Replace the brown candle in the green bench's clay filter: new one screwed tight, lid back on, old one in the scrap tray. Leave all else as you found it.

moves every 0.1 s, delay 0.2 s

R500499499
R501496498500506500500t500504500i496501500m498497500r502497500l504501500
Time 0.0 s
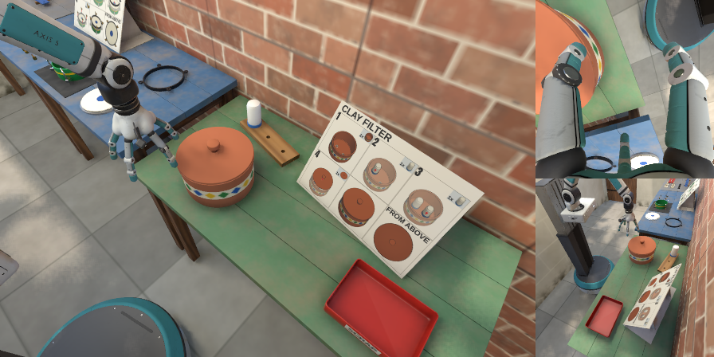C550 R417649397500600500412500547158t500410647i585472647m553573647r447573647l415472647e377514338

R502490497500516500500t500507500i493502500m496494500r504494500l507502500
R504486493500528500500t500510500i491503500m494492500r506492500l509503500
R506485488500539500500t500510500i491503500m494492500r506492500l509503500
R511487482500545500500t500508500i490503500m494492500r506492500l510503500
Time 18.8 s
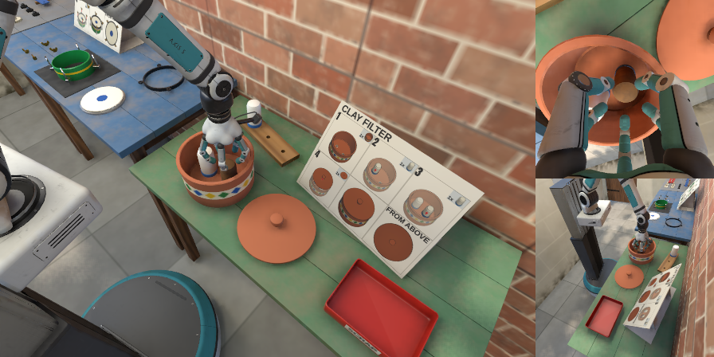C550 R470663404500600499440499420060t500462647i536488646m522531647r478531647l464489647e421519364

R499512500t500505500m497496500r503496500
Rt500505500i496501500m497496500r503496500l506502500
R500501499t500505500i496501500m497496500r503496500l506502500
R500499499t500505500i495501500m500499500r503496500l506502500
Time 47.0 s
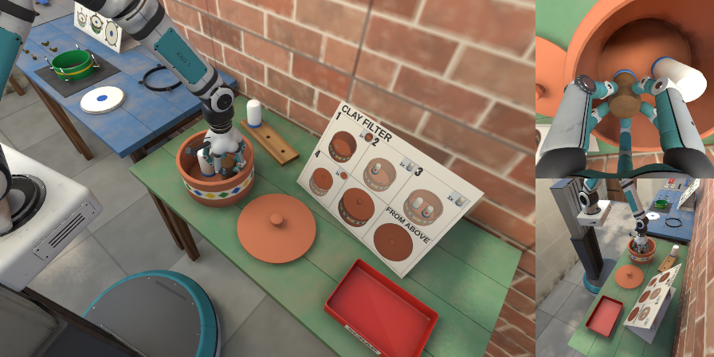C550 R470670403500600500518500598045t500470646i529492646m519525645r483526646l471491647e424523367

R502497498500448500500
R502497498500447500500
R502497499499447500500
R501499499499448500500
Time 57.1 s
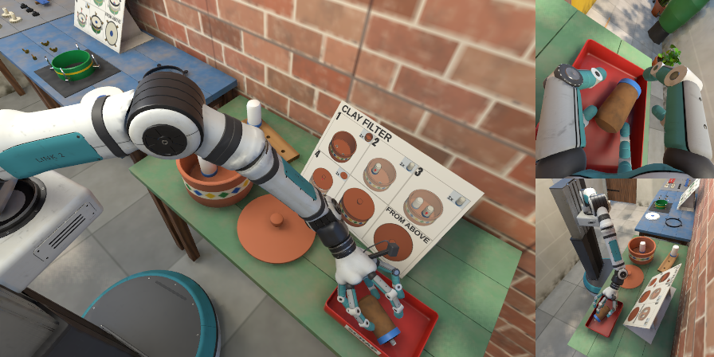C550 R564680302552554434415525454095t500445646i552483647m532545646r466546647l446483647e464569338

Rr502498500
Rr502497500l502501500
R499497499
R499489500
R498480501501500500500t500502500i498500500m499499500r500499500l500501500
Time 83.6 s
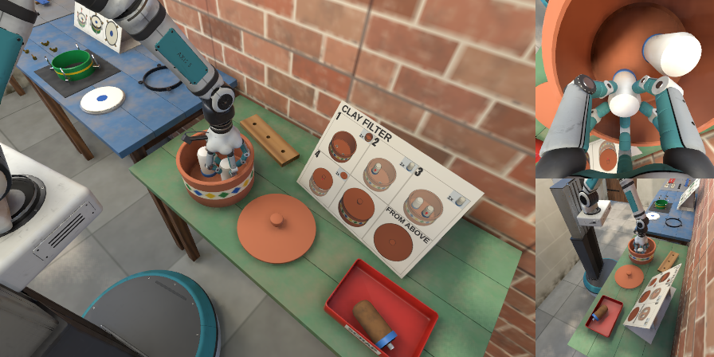C550 R470670403500600500579500562047t500469646i529491646m518525646r482526646l470491646e425523367

R500499499500552500500
R500498499500552500500i485505494m490488494l514503495
R500498499500552500500
R499498499500552500500
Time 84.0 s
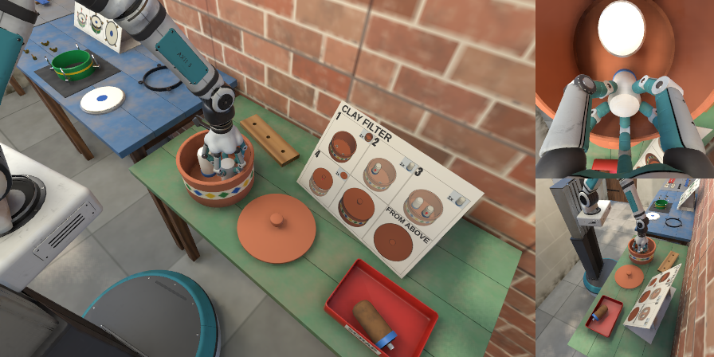C550 R470670403500600500599500488047t500469646i529491646m518525646r482526646l470491646e425523367

R499498499500553500500
R500498499500553500500
R500498499500552500500
R499499499500552500500
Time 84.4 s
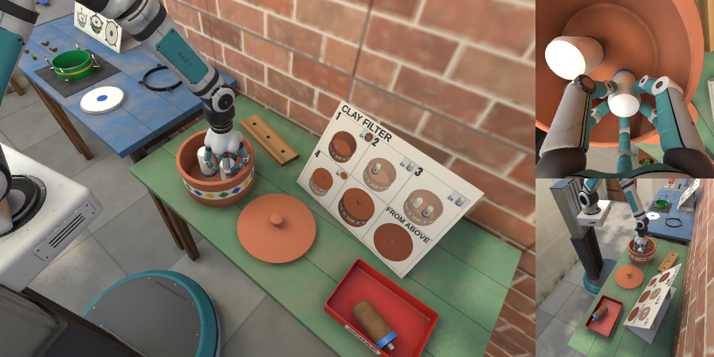C550 R470670403500600500561500421047t500469646i529491646m518525646r482525646l470490646e425523367

R499499499500552500500t500506498i492503497m495493497r505493497l508502497
R499498499500552500500t500501500i499500500m500499500r501499500l501500500
R499498500500548500500t500499500i501500500m500501500r500501500l499500500
R499499500500539500500m500501500r499500500
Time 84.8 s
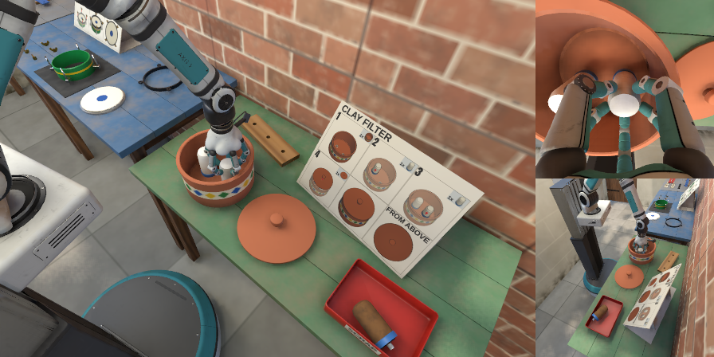C550 R470670403500600500487500401047t500468647i530491647m518525646r481526646l469490646e425523367

R499499499500522499500t500499499i500500499r499500499l499499499
R499499499500498499500i500500499m500501500l499499500
R499499500500476500500t500496500i504499500m502503500r497503500l496498500
R499499500500460500500m502503499l497499500
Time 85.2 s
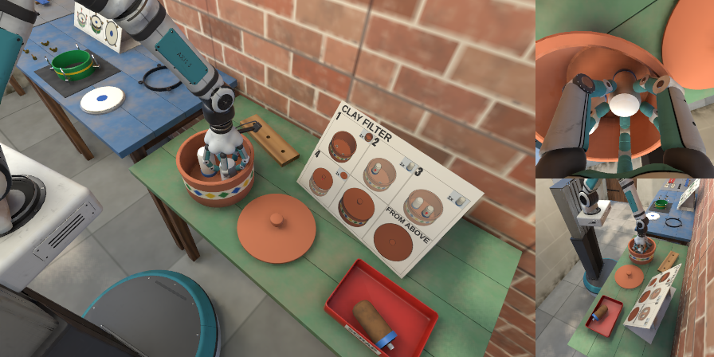C550 R470670403500600500445500417051t500466646i532490647m519527647r481527646l468490646e425523367

R500499499500451500500
R500499499500448500500i502499500m501501500
R500499499500448500500
R501499499500448500500m504502501
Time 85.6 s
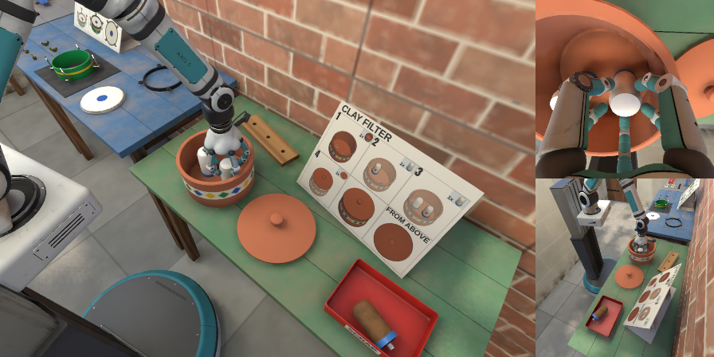C550 R470670403500600500504500400056t500463647i535489647m519529646r478530647l465488646e425523367

R501499498500448501500
R500500499500447501500m504503501
R500500499500448500500
R500499499500448500500m500501500
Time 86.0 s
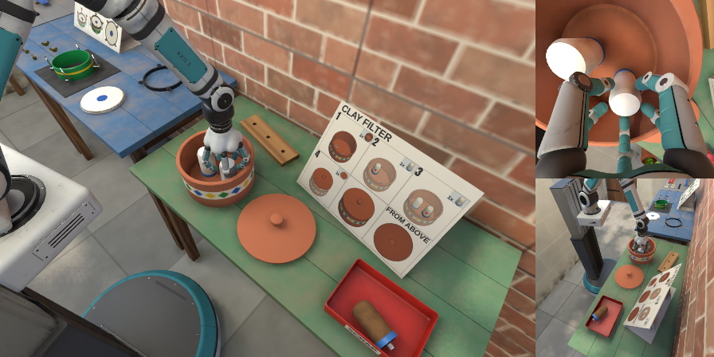C550 R470670403500600500574500432058t500463647i536489647m522530646r478530647l465488646e424523367

R500499499500448500500m499499500
R501499499501448501500
R501499499500447501500r499504501
R501499499500447500500r499505501
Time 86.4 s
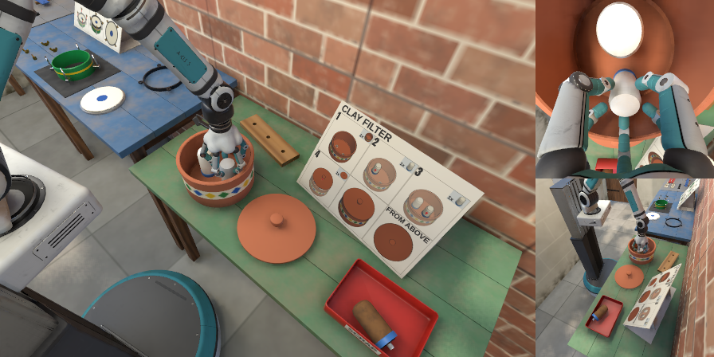C550 R470670403500600499600500505058t500463647i536489647m522531647r479528646l465488646e424523367

R501499499501448500500r499505501
R500499499500448501500r500501500
R499499499500448500500
R500499499500448500500l496501501
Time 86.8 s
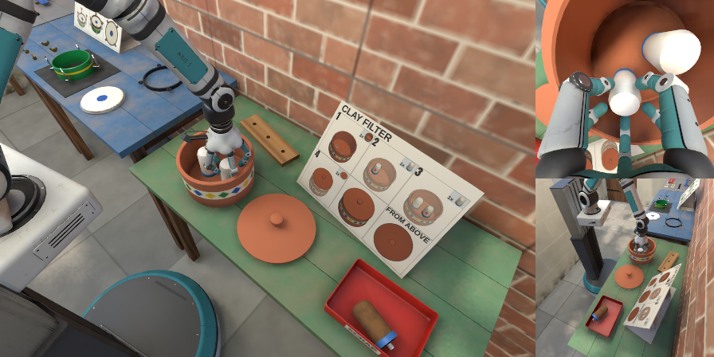C550 R470670403500600500567500574059t500463647i536489647m522530647r478532647l467488646e425523367

R501499499500448500500r500499500l495501502
R501499499500447500500l495500502
R501499499500447501500l494500502
R500499499500448501500l497500500
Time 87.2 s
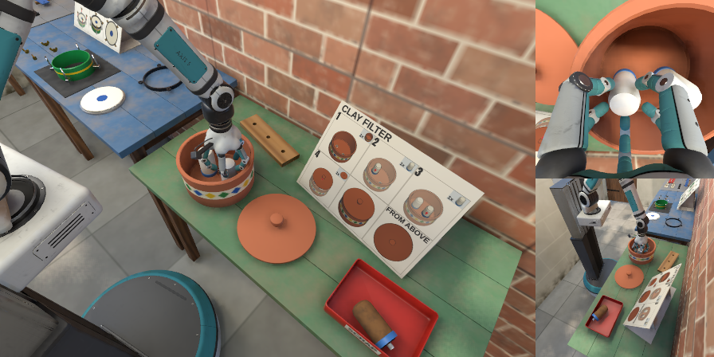C550 R470669403500600499494501600059t500463647i536489647m522530647r478531647l466489646e424523367

R499499500501448500500l500500499
R499499500501451500500t500503500i497500500m498498500r502497500l505501499
R499499500500460500500t500505500i495501500m497496500r503495500l506501500
R499499499500472500500t500505500m497495500r503495500
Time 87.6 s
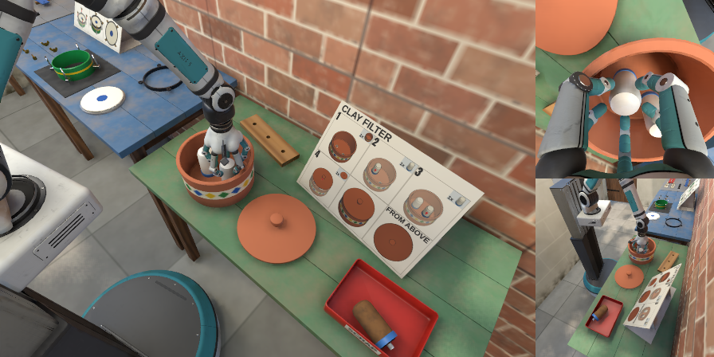C550 R470669403500600500425500566059t500463647i536489647m522530647r478530647l463489647e424523367

R499499499500486500500t500505500i495502500m497495500r503495500l505501500
Rt500501500i495502500m497495500r503495500l506502500
Ri495502500m500499500r501499500l506502500
Rt500504498i496501498m497496498r504496498l504501498
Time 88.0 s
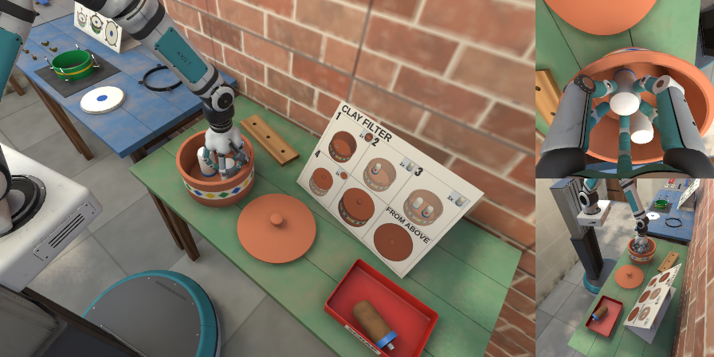C550 R470669403500600500407500537048t500468647i531490647m519526647r481525647l469490647e424523367

R500500499500504500500t500509496i490503495m493491495r507491495l510503495
R500500499500514500500t500513495i485505492m490486492r510487492l515505492
R500500499500526500500i485505493r509486493
R500500499500539500500m490487493
R500500499500548500500
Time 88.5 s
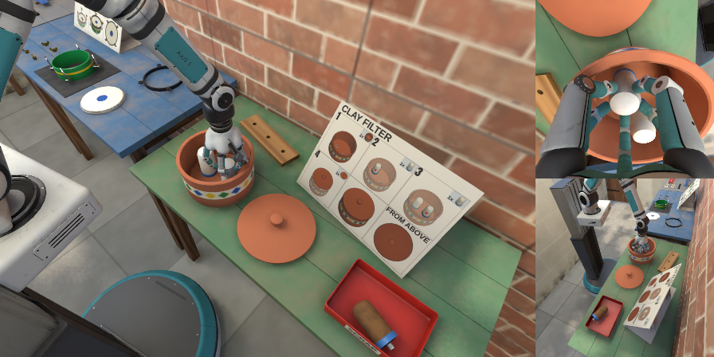C550 R470669403500600500411500545045t500469646i529490646m518524646r483524646l471491646e424523367

R500500499500552500500l514503494
R499501499500553500500
R499501499500552500500
R499500499500552500500
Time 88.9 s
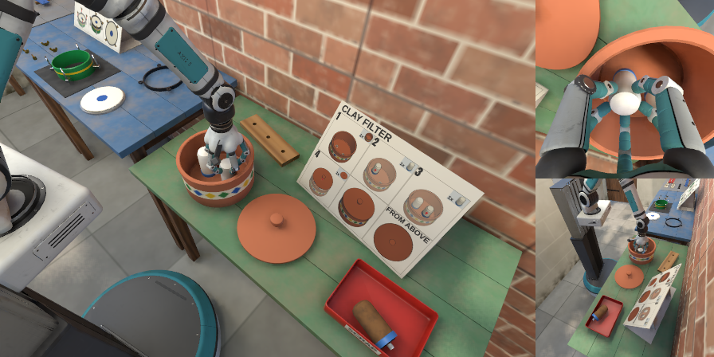C550 R470669403500600500459500591044t500469646i529490646m518524646r483524646l471491646e425523367

R500500499500552500500
R500500499500552500500
R500500498500552500500
R500500498500552500500
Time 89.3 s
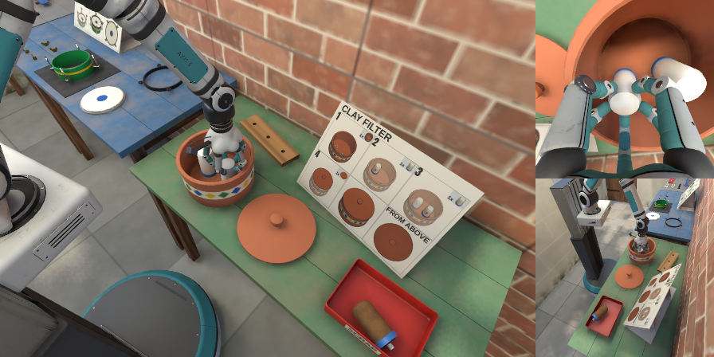C550 R470669403500600500536500593044t500469646i529490646m518524646r483524646l471491646e425523367

R500500498500552500500
R500500498500553500500
R500500498500553500500i486506494
R500500498500552500500
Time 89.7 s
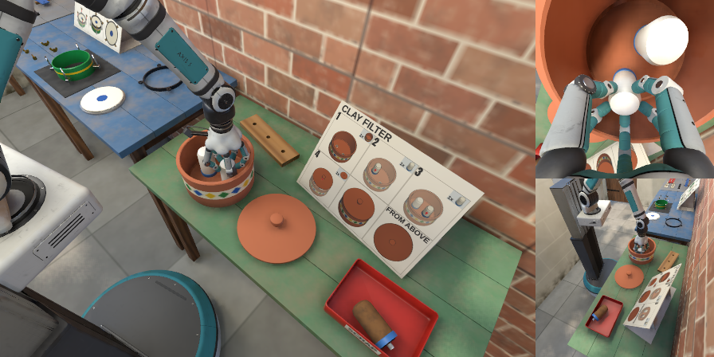C550 R470669403500600500591500540044t500469646i529490646m518524646r483524646l471491646e425523367

R500500498499552500500
R500500498499552500500
R499500499500552499500
R499500499500552499500
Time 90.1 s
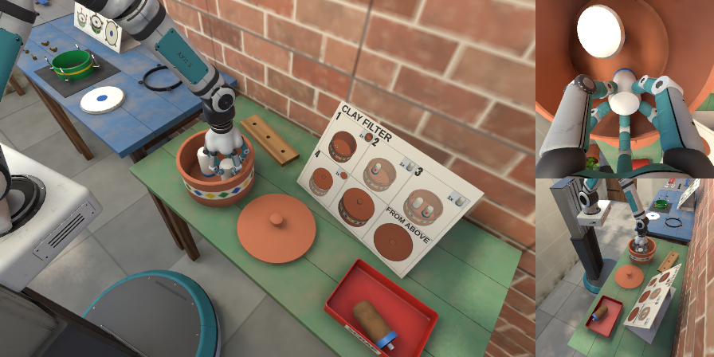C550 R470670403499600500593501463044t500469646i529490646m518524646r483524646l471491646e425523367

R499500499500552500500
R500500499500552500500
R500500498500552500500t500507497i490504496m493492496r505491496l510502496
R500501499500552500500t500502499i498501499m499498499r501498499l502501499
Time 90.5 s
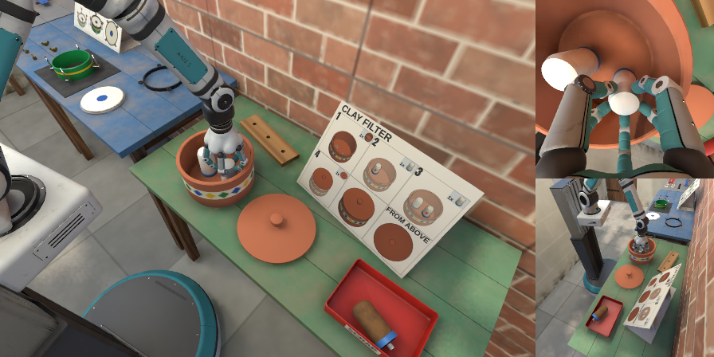C550 R470670403500600500539500408044t500469646i529490646m518524646r483524646l471491646e425523367

R499501499499550500500t500499500i501500500m501500500r500501500l499500500
R499501499499541500500m501501500
R500501499500527500500t500499500i501500500r500501500
R500500499500503500500i501500500m500501500r499501500l499500500
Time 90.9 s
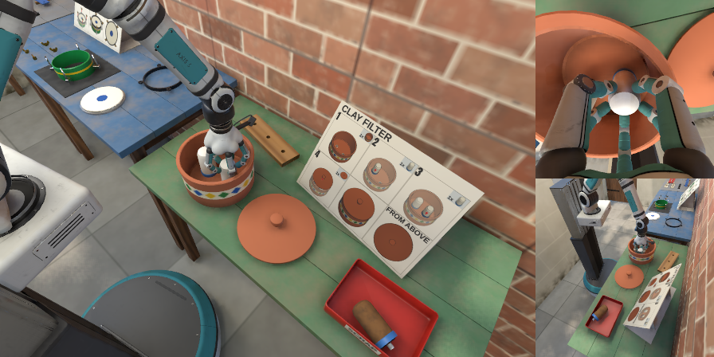C550 R470670403500600500463500407047t500468646i530490646m518525646r482525647l470490646e425523367

R500500499500480500500t500496500i504499500m502503500r498503500l497498500
R500500500500463500500t500495500i505499500m504505500r496505500l495498500
R500499500500453500500t500495500m503504500l495498500
R499499500500449500500t500498500r498503500l497499500
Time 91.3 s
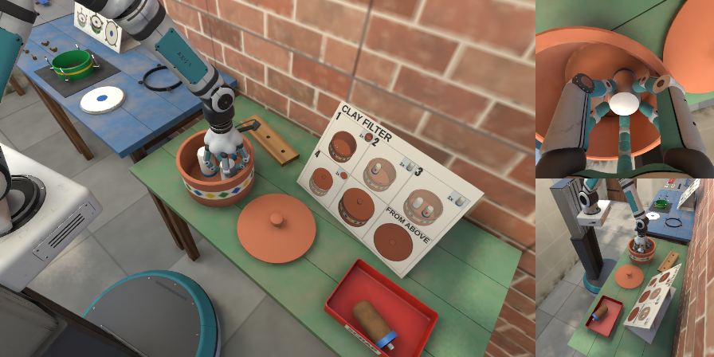C550 R470670403500600500455500411050t500466646i532489646m519526646r481526647l468490647e425523367

R500499499500448500500l499500500
R501500499501448500500t500501500m503502501
R501500499501449501500m503503501
R501499499500449500500m504503501
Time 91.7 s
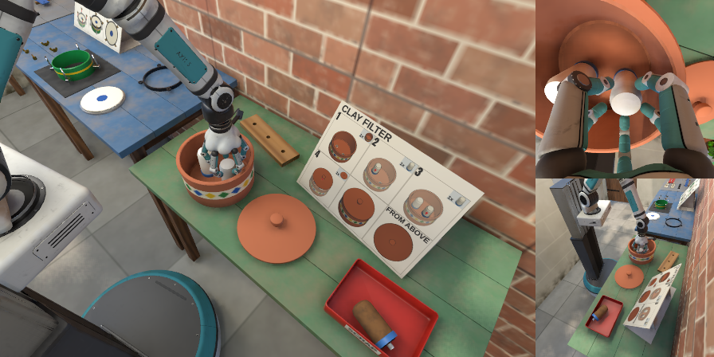C550 R469670403500600499527499404058t500462646i536489646m520529646r478531647l464488647e424523367

R501499499500449500500m504503501
R500499499500449501500m502501500
R500499499500449501500m499500500
R500499499501448500500m499499500
